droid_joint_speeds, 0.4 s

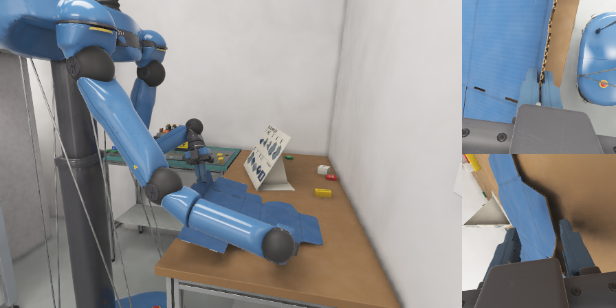R joints 19 31 50 60 -92 -2, 617 -192 47, 17 86 -49, -26 -44 -86, 50. L joints -9 -22 144 25 -101 -81, 318 87 126, 24 -45 -86, -95 9 -31, 7. Torso joints 718. Base. Camera 512 -944 507, -8 96 -25, 100 9 3

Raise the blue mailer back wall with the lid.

[-0.01, -0.01, 0.02, 0.00, 0.01, 0.01, 0.47, 0.00, 0.00, 0.00, 0.00, 0.00, 0.00, 1.00, 0.000, 0.000, 0.000, 0.000]
